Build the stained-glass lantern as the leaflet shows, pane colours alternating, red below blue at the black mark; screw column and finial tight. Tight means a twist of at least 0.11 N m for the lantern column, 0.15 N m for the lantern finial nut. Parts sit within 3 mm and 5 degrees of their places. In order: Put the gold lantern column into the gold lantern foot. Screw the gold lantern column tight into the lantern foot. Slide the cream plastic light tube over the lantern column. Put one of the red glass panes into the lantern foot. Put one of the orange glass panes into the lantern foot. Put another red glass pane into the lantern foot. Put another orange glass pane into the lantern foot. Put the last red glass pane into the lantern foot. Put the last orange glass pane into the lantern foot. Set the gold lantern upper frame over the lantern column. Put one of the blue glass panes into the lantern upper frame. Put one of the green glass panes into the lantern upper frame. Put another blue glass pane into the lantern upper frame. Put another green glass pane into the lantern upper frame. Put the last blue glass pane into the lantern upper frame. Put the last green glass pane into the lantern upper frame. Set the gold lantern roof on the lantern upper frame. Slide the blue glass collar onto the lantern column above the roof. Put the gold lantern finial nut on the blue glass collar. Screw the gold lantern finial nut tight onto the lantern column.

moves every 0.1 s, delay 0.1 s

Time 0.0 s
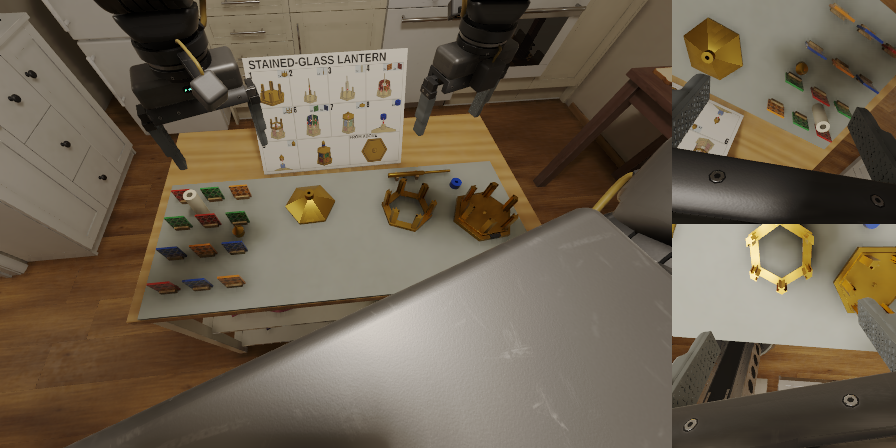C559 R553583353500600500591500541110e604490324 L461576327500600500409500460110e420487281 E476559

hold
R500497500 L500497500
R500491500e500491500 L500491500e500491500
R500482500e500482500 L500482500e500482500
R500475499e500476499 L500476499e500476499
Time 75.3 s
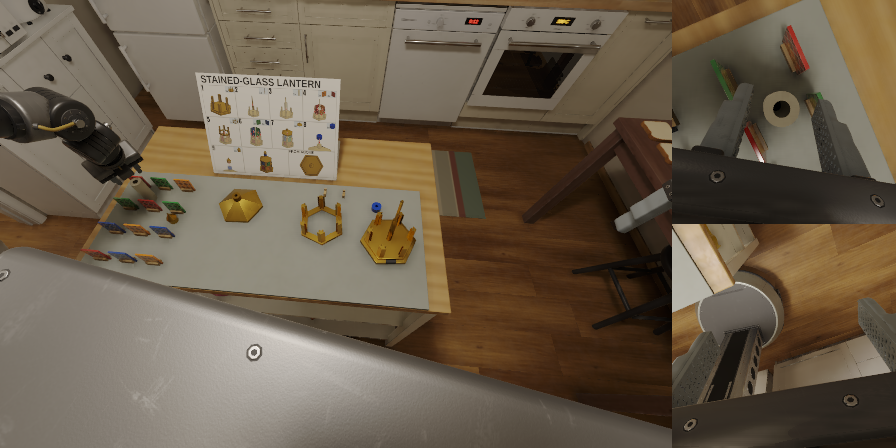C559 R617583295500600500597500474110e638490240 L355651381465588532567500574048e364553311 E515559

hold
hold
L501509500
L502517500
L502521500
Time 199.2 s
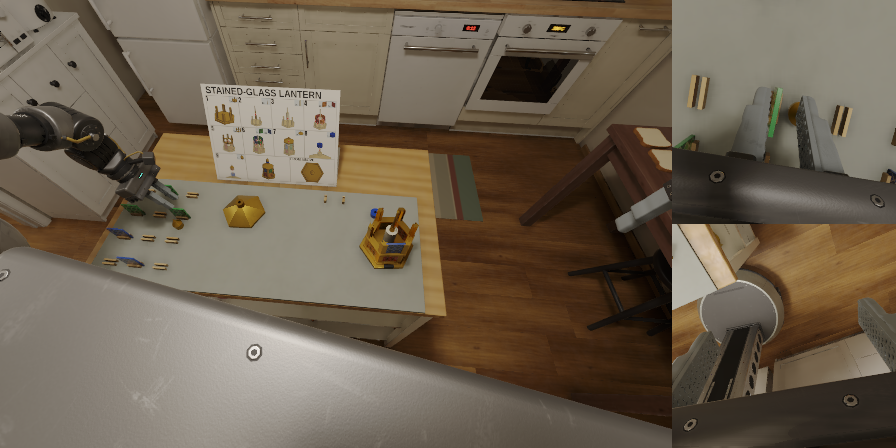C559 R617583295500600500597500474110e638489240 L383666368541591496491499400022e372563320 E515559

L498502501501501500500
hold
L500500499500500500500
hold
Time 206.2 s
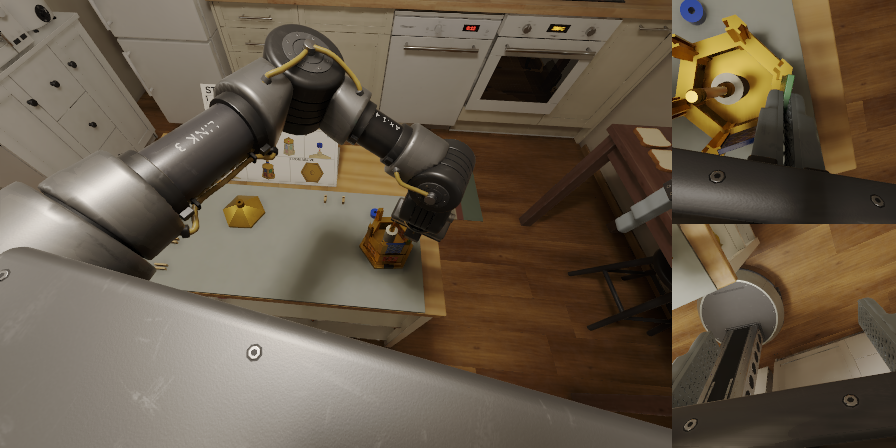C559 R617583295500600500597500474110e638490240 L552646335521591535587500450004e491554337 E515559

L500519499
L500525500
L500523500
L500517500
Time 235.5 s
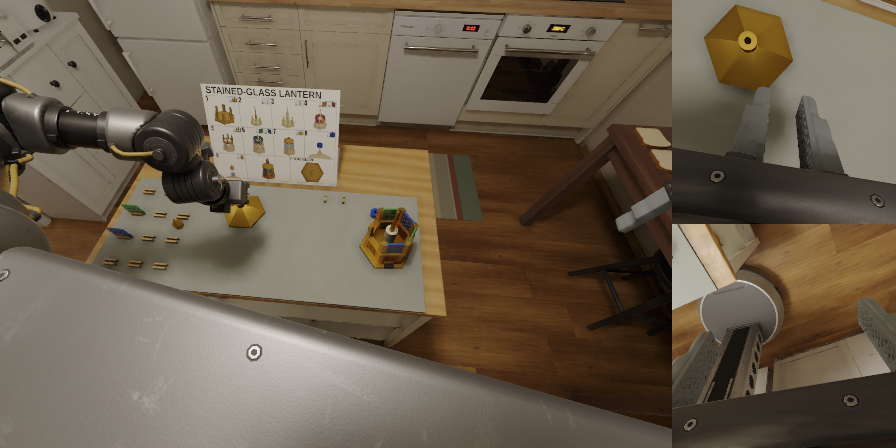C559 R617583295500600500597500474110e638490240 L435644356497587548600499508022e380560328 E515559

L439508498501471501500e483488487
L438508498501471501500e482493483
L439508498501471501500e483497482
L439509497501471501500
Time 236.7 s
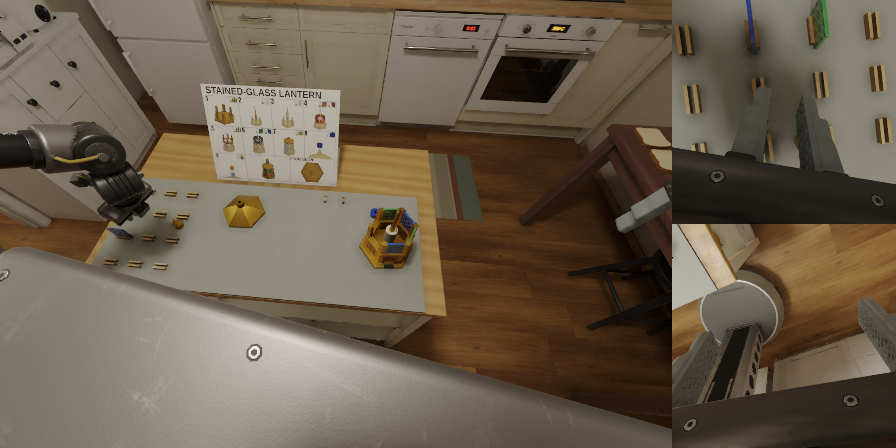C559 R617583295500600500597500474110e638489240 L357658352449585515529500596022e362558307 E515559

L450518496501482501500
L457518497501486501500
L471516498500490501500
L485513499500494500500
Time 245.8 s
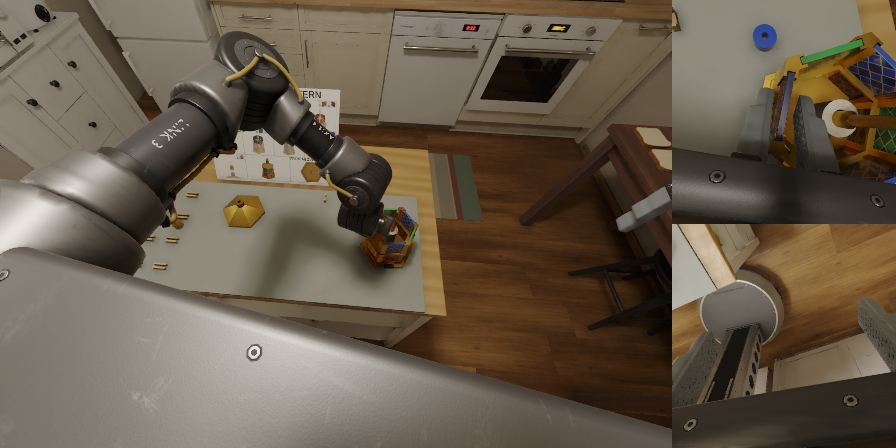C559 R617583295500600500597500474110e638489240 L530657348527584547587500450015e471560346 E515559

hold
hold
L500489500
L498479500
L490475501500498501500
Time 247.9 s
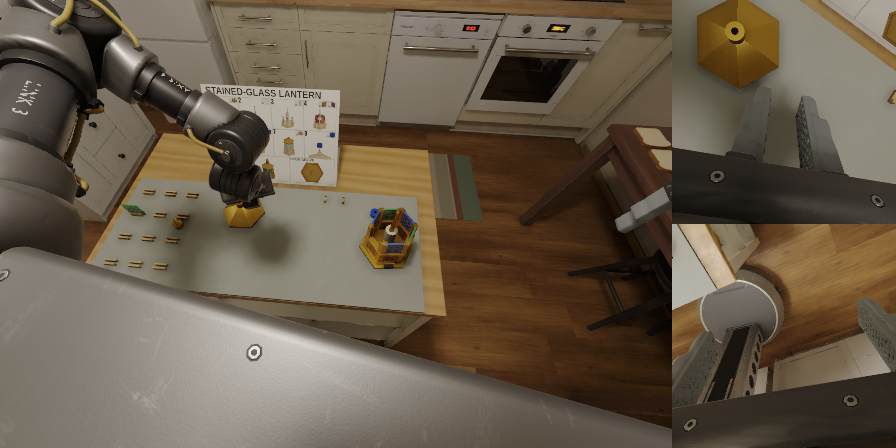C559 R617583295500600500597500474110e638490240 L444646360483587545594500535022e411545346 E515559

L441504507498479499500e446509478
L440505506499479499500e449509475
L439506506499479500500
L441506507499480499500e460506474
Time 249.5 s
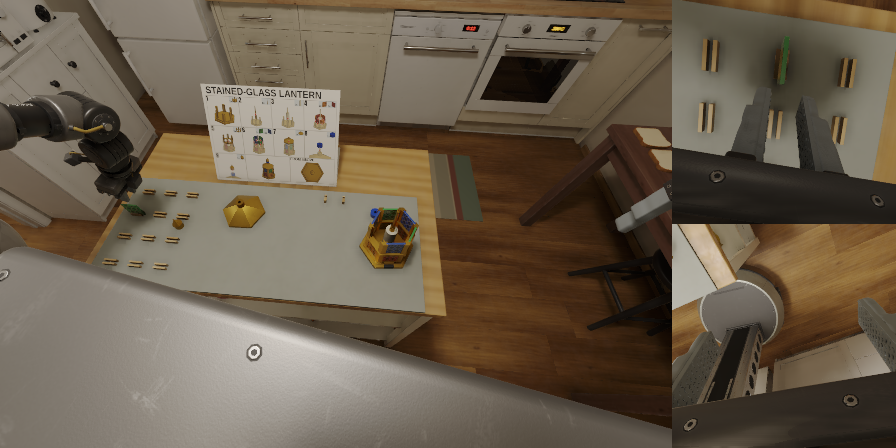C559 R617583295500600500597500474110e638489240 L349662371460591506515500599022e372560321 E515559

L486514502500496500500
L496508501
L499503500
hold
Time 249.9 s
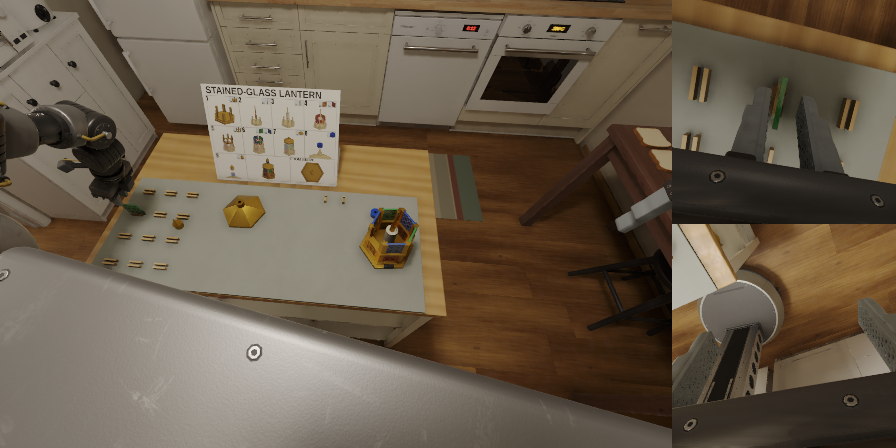C559 R617583295500600500597500474110e638489240 L343667372460591504510500600022e375564322 E515559

hold
hold
L501508500
L502517499
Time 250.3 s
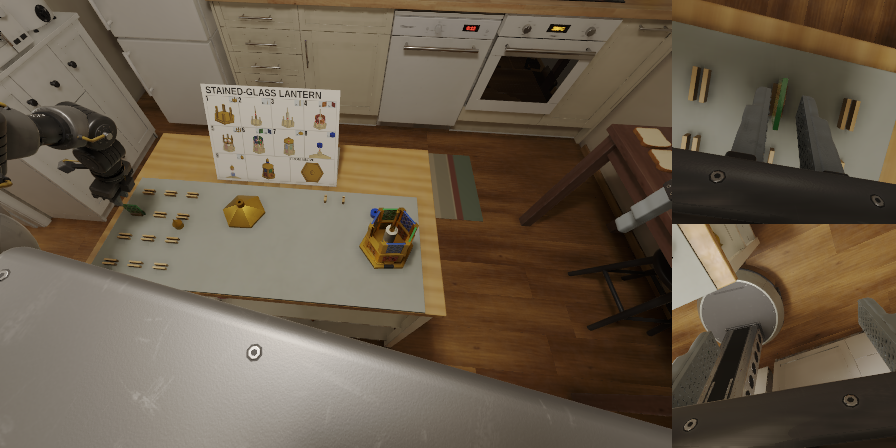C559 R617583295500600500597500474110e638489240 L343667372459591504510500599022e375565323 E515559

L502522500
L501520500
L500514500
L500508499
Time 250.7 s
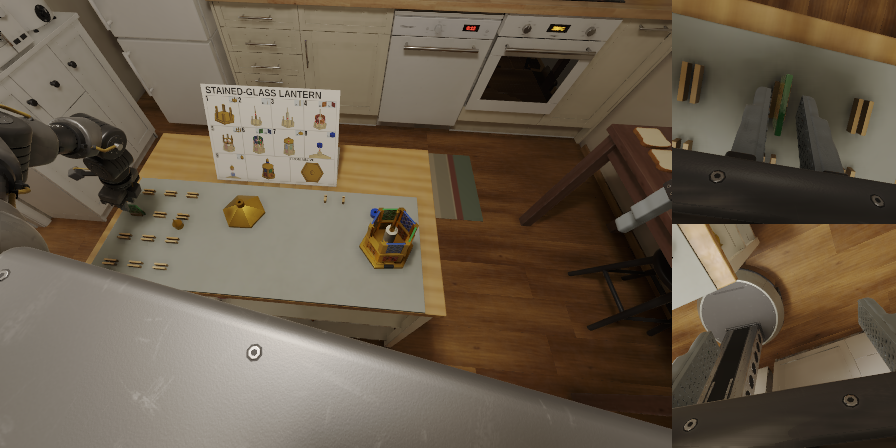C559 R617583295500600500597500474110e638489240 L343676372459591504510501599022e378570324 E515559

hold
L500501500
hold
L500500500500500500478
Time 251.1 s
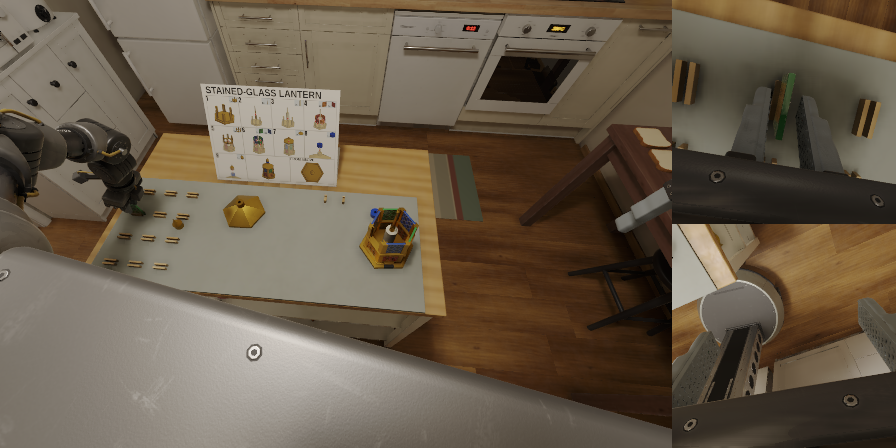C559 R617583295500600500597500474110e638489240 L343677372459591504510500599022e379571325 E515559

hold
hold
hold
hold
hold
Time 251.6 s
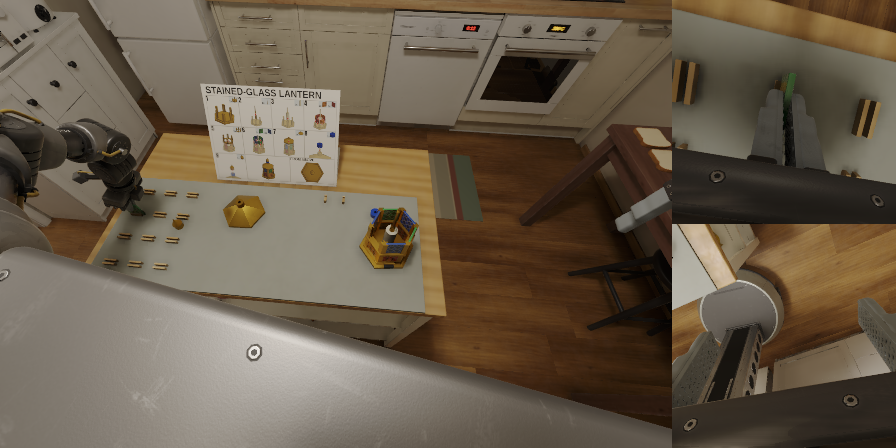C559 R617583295500600500597500474110e638489240 L344677372459591504510500599004e379571324 E515559

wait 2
L500490500
L502479499500501500500
L510469499500507500500
L521465498500515500500
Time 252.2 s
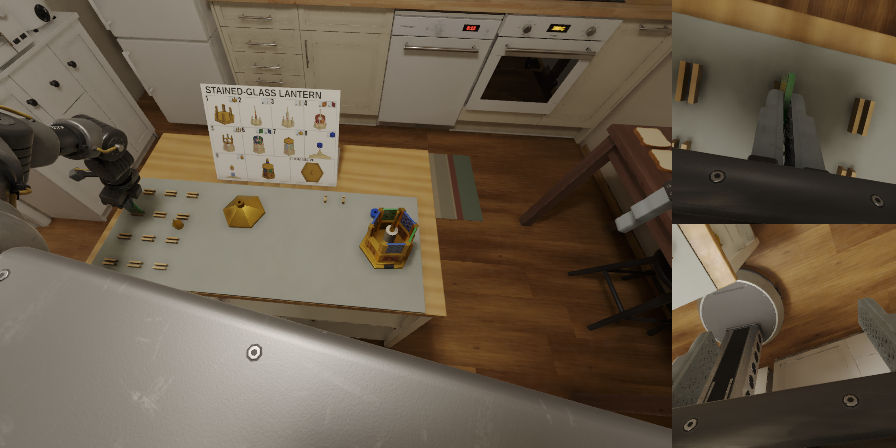C559 R617583295500600500597500474110e638489240 L344671371459591504512500599004e374565322 E515559

L535466497500522500500
L546470496500526499500
L553476495500529499500
L555480495500530500500
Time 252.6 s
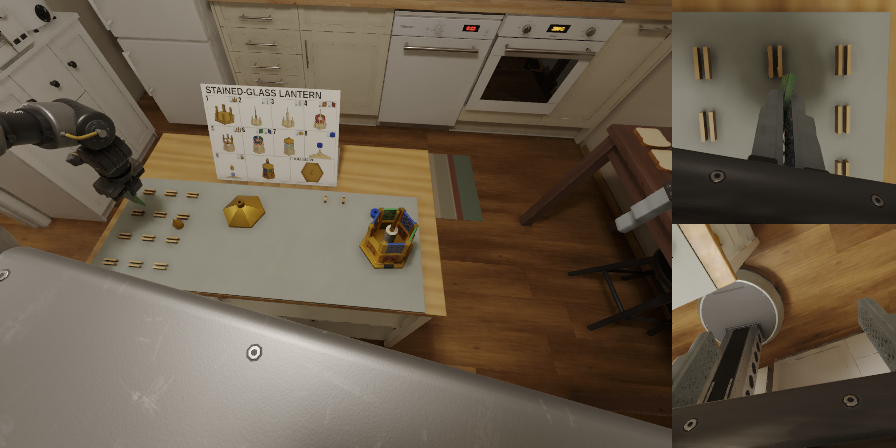C559 R617583295500600500597500474110e638489241 L360658371463591518543500591004e365556313 E515559

L557483496500532500500
L558485495499534500500
L557487494499535500500e496495496
L556489494500535499500e498493498
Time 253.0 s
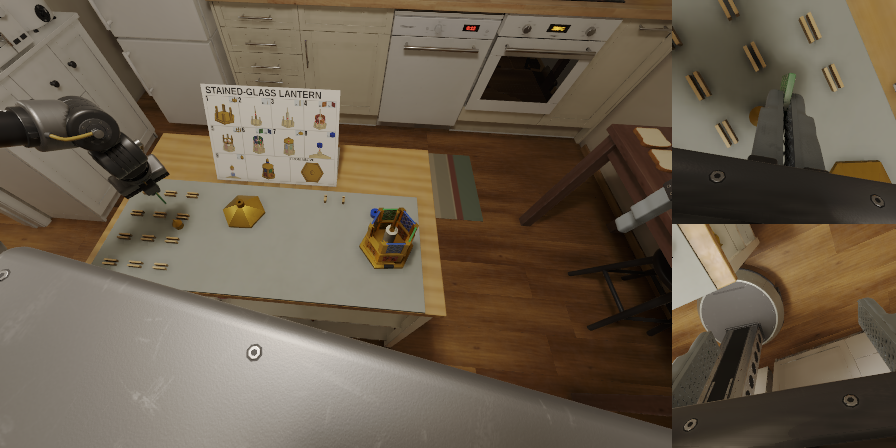C559 R617583295500600500597500474110e638489240 L383651368474591532579500562004e363553310 E515559

L556490494500536499500e498495499
L555490494500536499500
L554491493499535500500
L554492492499536500500
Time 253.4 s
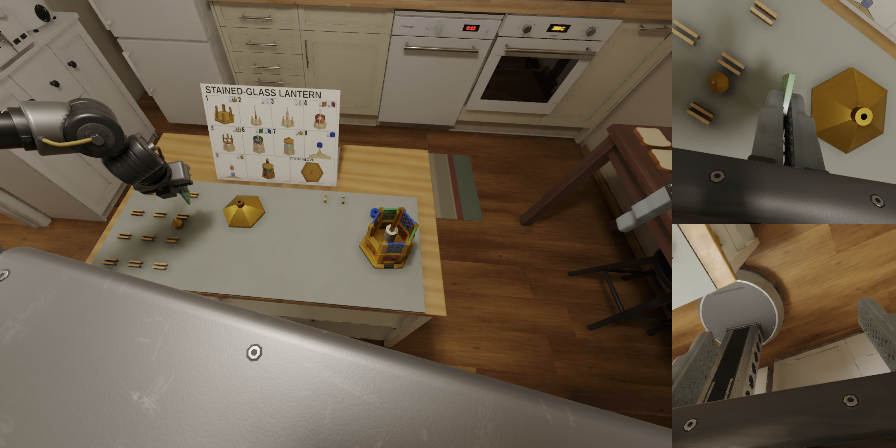C559 R617583295500600500597500474110e638489240 L408646365496591540600501509004e363552311 E515559

L553493493500536499500
L553493492500536499500
L552494491500535499500e510496515
Re500500500 L552494490500536499500e514496518
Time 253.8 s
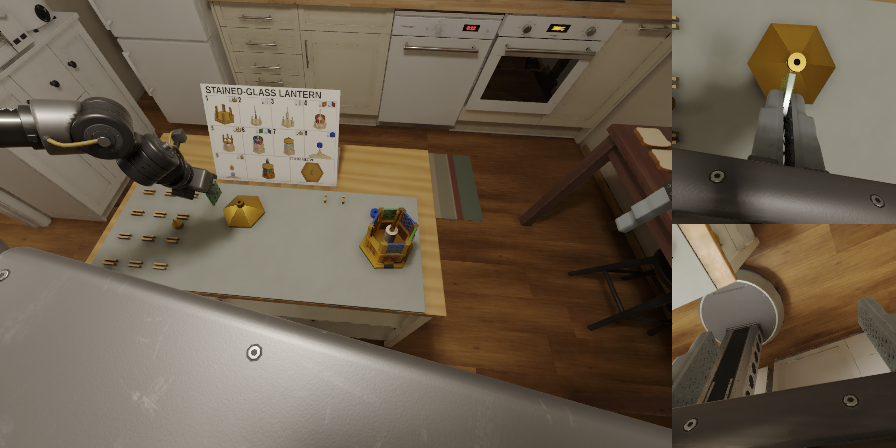C559 R617583295500600500597500474110e638489240 L427643362514591538594500465004e367551315 E515559

L551494491500536500500
L552494490499536500500
L551495489499535500500
L551495489500535499500
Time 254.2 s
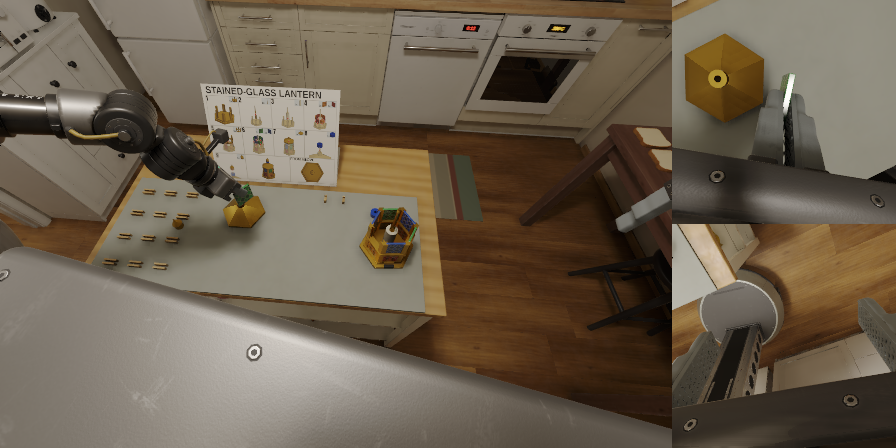C559 R617583295500600500597500474110e638489240 L451641357532592524559500420004e375550324 E515559

L551495488500536499500
L551495488500535500500e538494530
L552496487500535500500e543492531
L552496487500535500500
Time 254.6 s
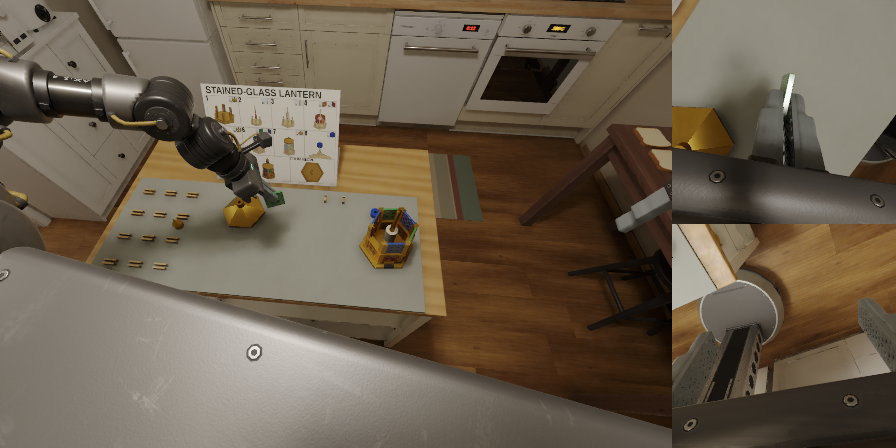C559 R617583295500600500597500474110e638489240 L470639353540591508519500402004e390548336 E515559

L553497486499536500500
L554497486500535500500
L554497486500534500500
L554498485500534500500e568493519
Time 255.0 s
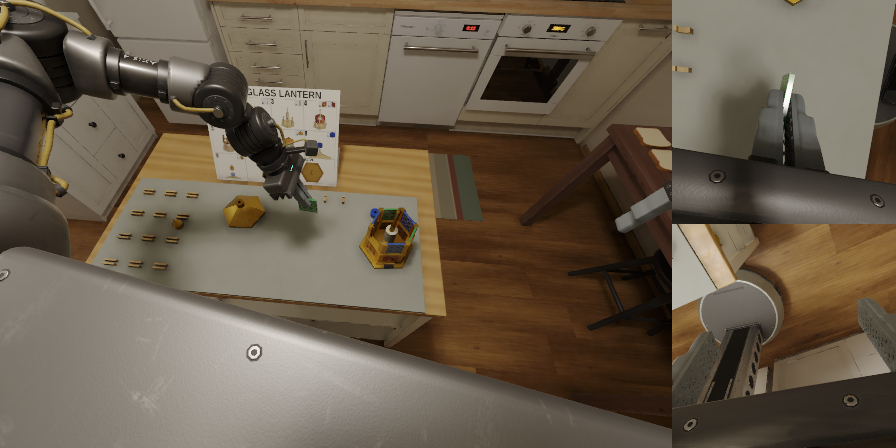C559 R617583295500600500597500474110e638489240 L492638347538591487469500405004e413547347 E515559

L555499484500532500500
L554500484500530500500
L553502484500528500500
L550503483500525499500
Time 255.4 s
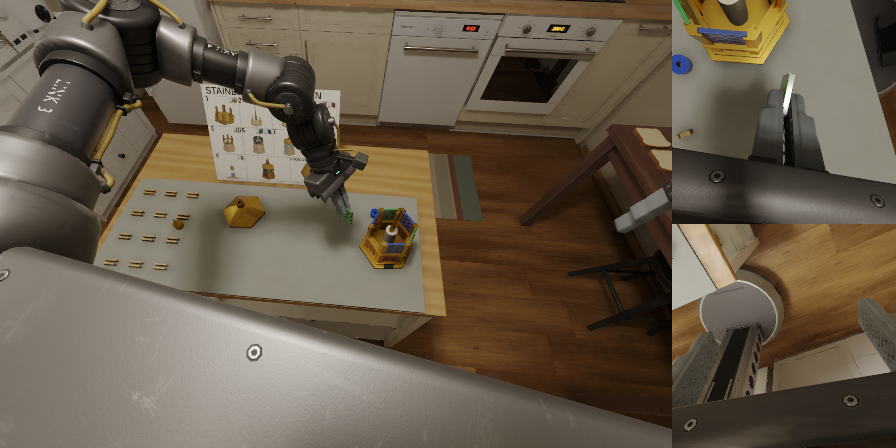C559 R617583295500600500597500474110e638490240 L514638340528591471430499429004e443545351 E515559

L540506483500519499500
L528508485500514500500
L514510491500508500500
L504511497
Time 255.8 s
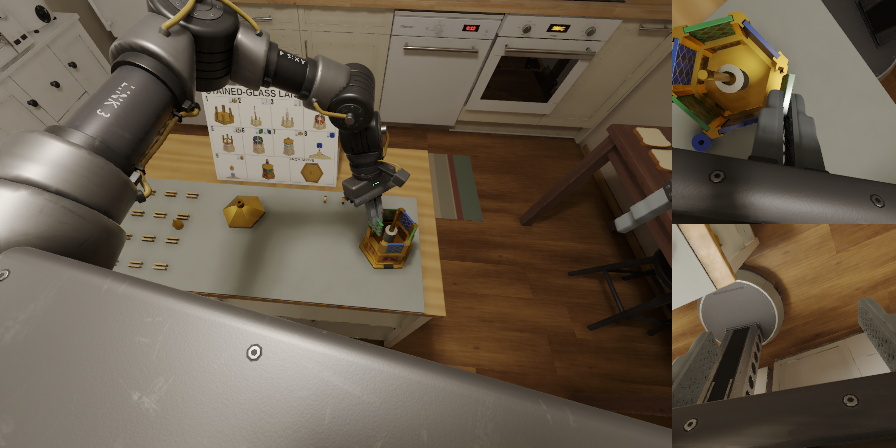C559 R617583295500600500597500474110e638490240 L529641334520591465414499450004e461547349 E515559

hold
L499503501
hold
hold
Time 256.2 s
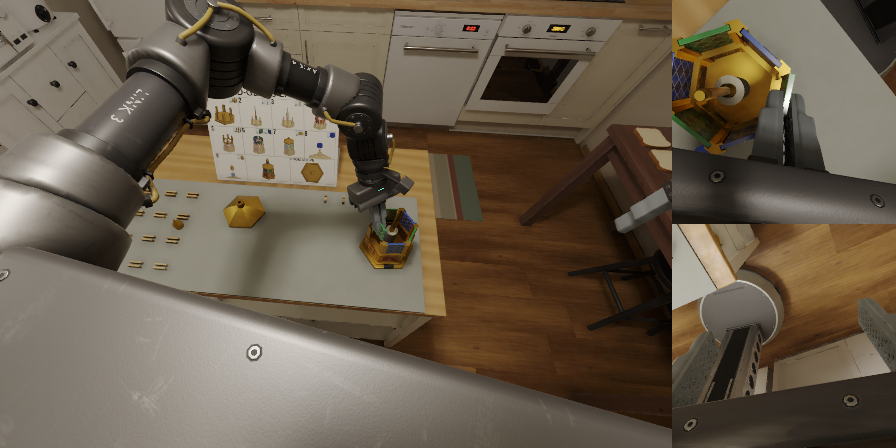C559 R617583295500600500597500474110e638490240 L530644334520591464413500450004e461549349 E515559

hold
hold
L500501500
L500502500
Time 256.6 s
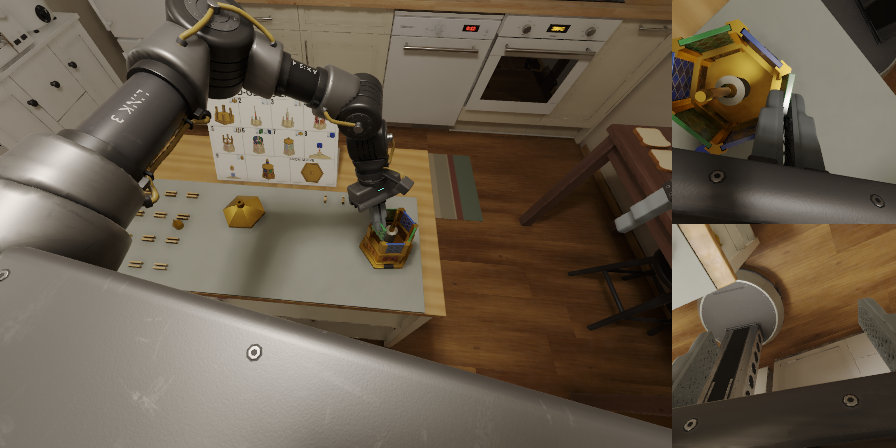C559 R617583295500600500597500474110e638490240 L530644334520591464413500450004e461549349 E515559

L500504500
L500506500
L500506500
L500505500
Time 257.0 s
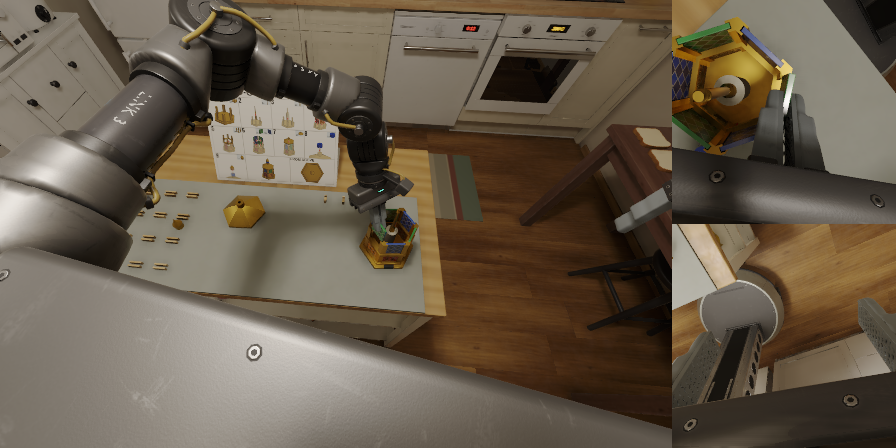C559 R617583295500600500597500474110e638490240 L530646334520591464413500450004e462550349 E515559

hold
hold
hold
L499509500
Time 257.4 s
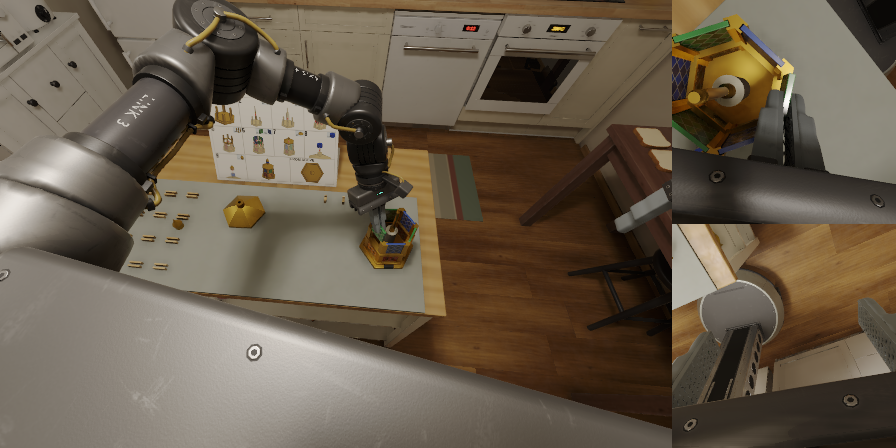C559 R617583295500600500597500474110e638490240 L530647334520591464413500450004e462551349 E515559

L499518500
L500524500
L500523500
L500517500
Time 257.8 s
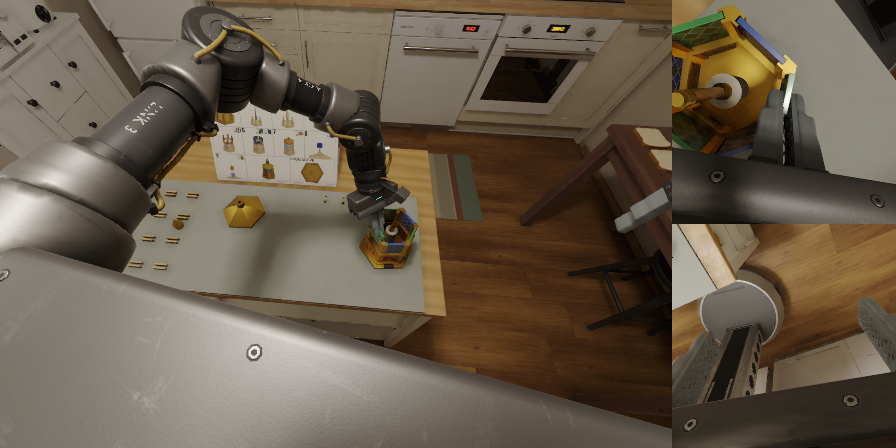C559 R617583295500600500597500474110e638490240 L530654334520591464413500450004e464557348 E515559

L500510499
L500504500
L500501500501500500514
L500500500500500500511
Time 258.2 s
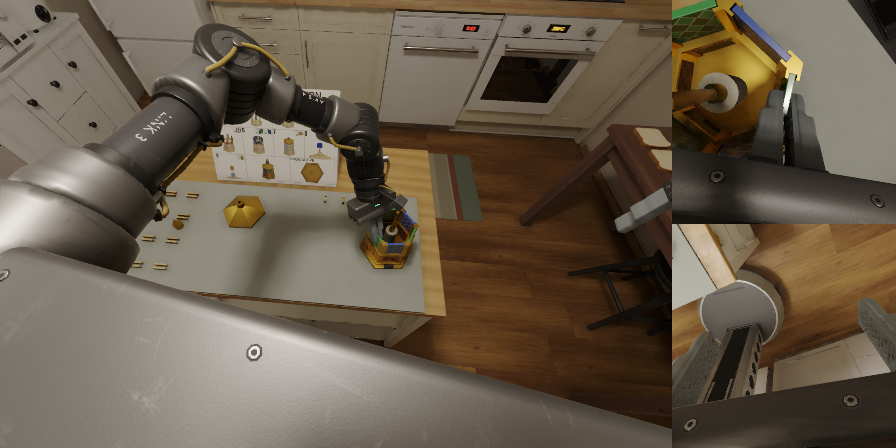C559 R617583295500600500597500474110e638490240 L530658334520591465413500450004e464559348 E515559

L500500500500500500500
hold
hold
hold
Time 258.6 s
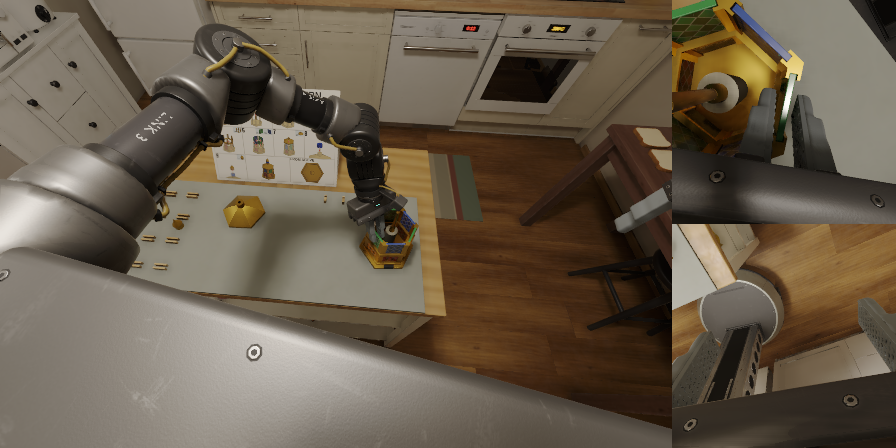C559 R617583295500600500597500474110e638490240 L530658334520591465413500450015e464559348 E515559

hold
L499490500
L498482500
L494480503501499500500
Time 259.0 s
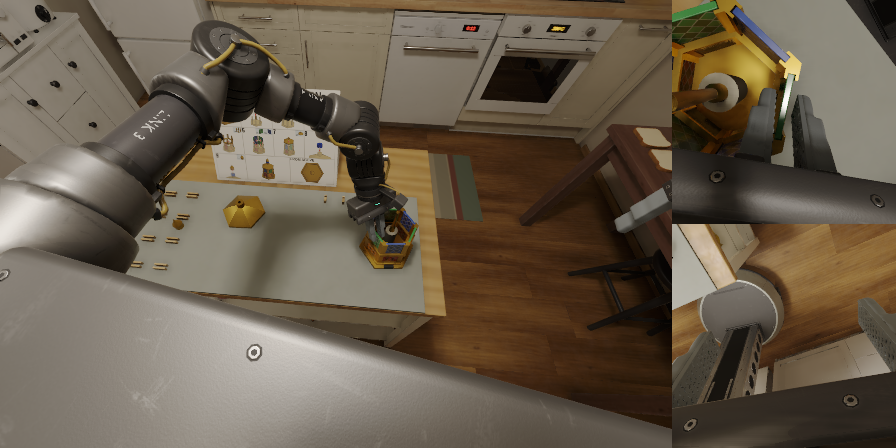C559 R617583295500600500597500474110e638490240 L529653334520592465413500450015e463556348 E515559

L486484505501498501500
L472489511502496501500
L460493516503494502527
L451498519504492503500
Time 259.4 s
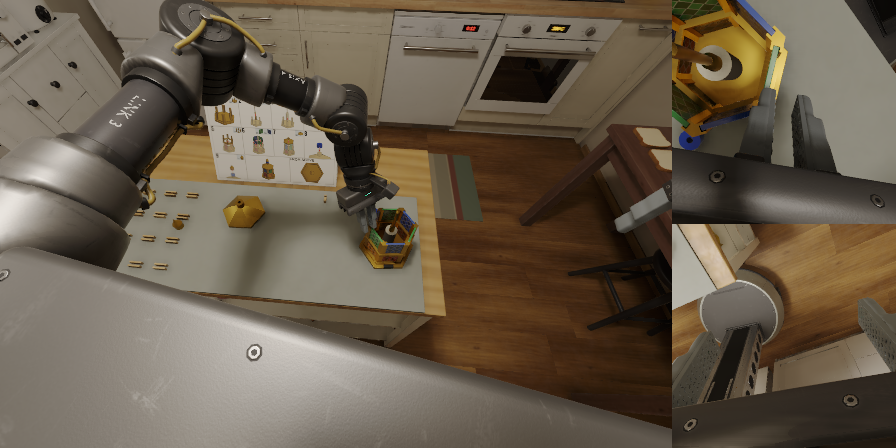C559 R617583295500600500597500474110e638490240 L519649338520593469416500445015e452551351 E515559

L447500520504491503500
L446502520504490504500e457490500
L446504521505490505500
L448504521505489505500
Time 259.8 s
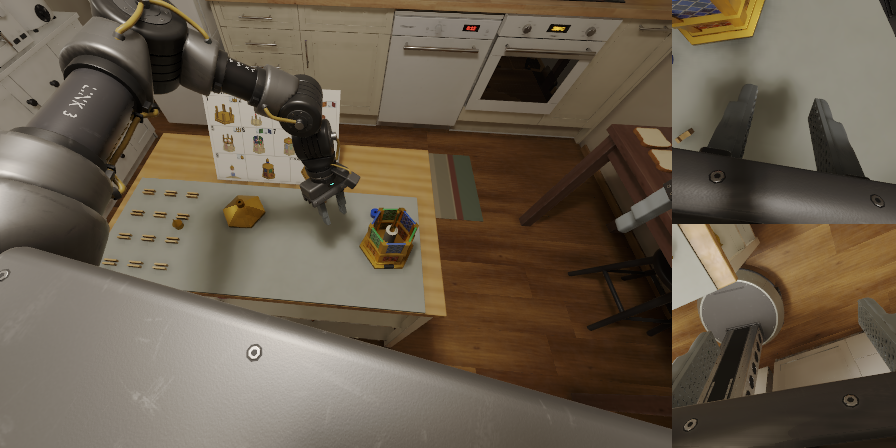C559 R617583295500600500597500474110e638489240 L498649347519596478425500434042e435547351 E515559

L447505521505489505500
L446506521505489506500
L445507521505488506500e462502492
L446507521505488506500e462508490
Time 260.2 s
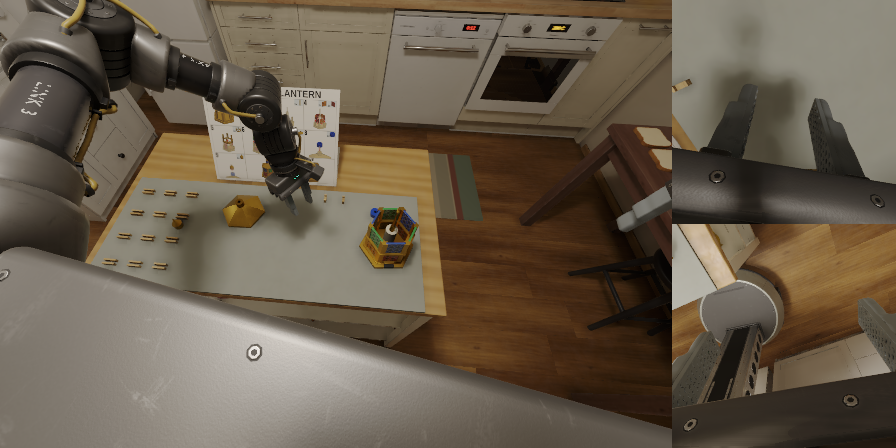C559 R617583295500600500597500474110e638489240 L475652356515598488437500423042e418546348 E515559

L447508520504489506500e465506491
L446509520504489506500e471502490
L446509520504489506500e473501490
L447510520503490506500e473511489
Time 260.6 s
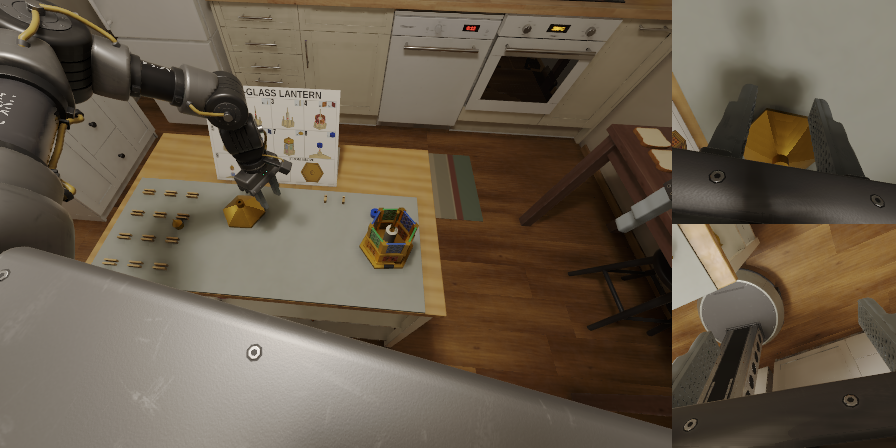C559 R617583295500600500597500474110e638489240 L453656364508600495450500414042e405548344 E515559

L448511520503491506500
L451514518503492505500
L458514515502494504500
L470514510501496503500
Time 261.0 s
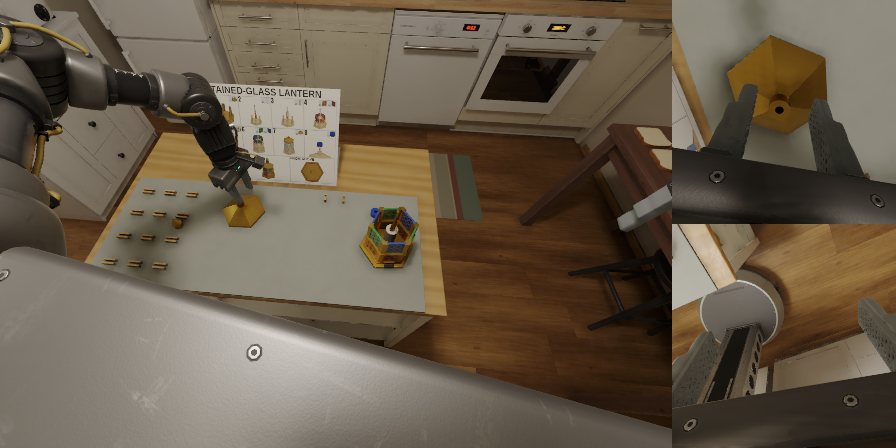C559 R617582295500600500597500474110e638489240 L433660372501600499460500408042e397552340 E515559

L485511506501497502500
L494506503
hold
hold
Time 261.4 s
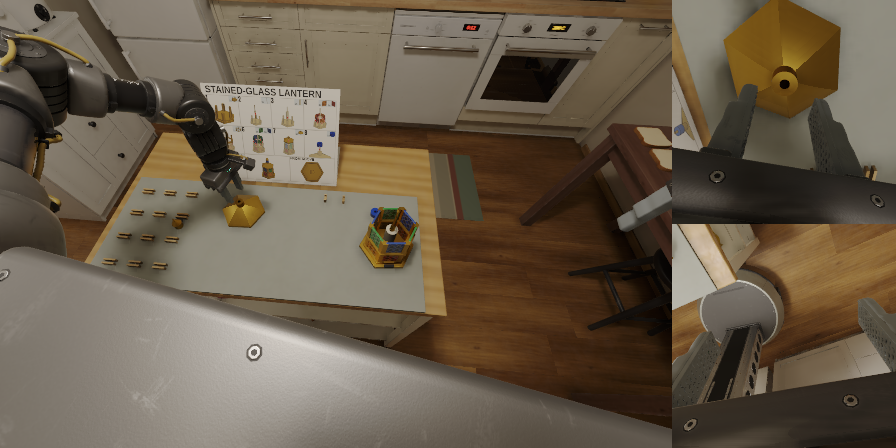C559 R617582295500600500597500474110e638489240 L429663374500600500463500407042e396554340 E515559

hold
L501509499
L501519499
L501524500
L500523501
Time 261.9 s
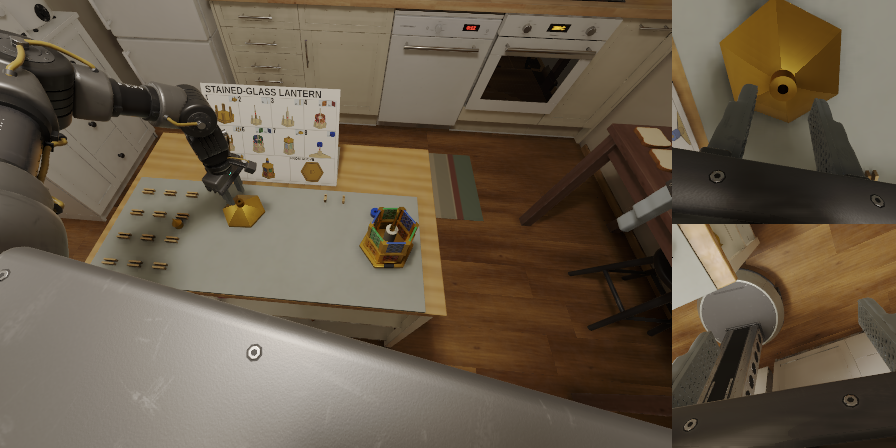C559 R617582295500600500597500474110e638489240 L429668373500600500463500407042e398558340 E515559

L500517500
L500510499
hold
hold
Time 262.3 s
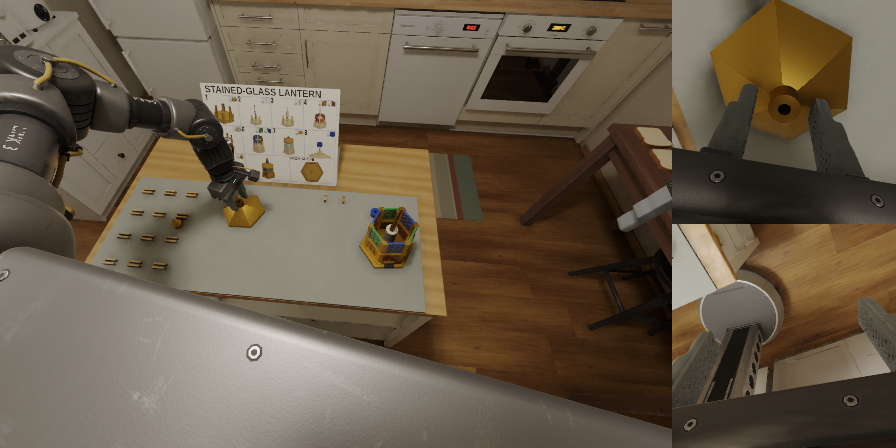C559 R617582295500600500597500474110e638489240 L429675373500600500462500407042e400562341 E515559

hold
L500500500500500500460
L500500500500500500460
L500500500500500500460
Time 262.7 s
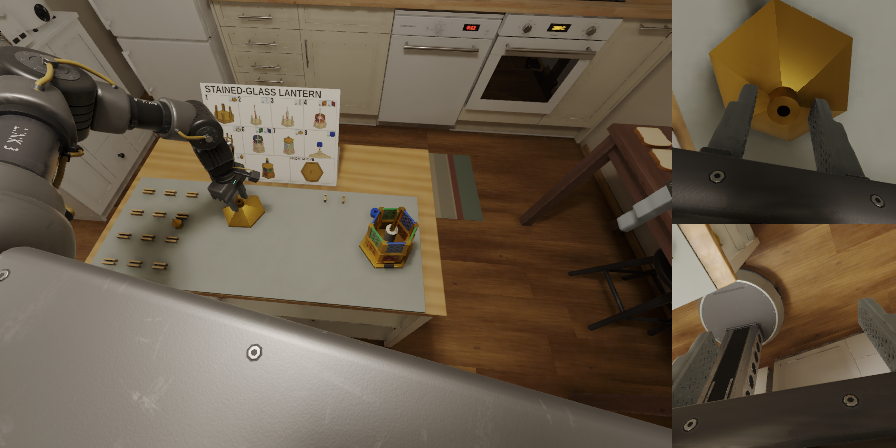C559 R617582295500600500597500474110e638489240 L429675373500600500462500407029e399562341 E515559

L500500500500500500471
hold
hold
hold
